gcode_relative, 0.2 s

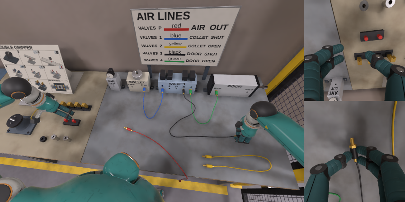R 371 -493 34, -2 -7 -100, -100 3 1, 7, tips 0 -13 146, 12 11 146, -12 11 147. L 348 320 164, 10 -1 -100, 16 99 0, 40, tips 0 29 145, 12 -28 147, -12 -28 146. Base. Camera 106 -171 732, 51 14 -85, 13 -99 -8

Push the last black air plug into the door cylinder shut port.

T1 G91 G1 X3.1 Y-2.5 Z1.8 A-0.6 B0.4 C1.3 S0.0
T2 G91 G1 X0.0 Y0.0 Z0.0 A0.0 B0.0 C0.0 S39.7
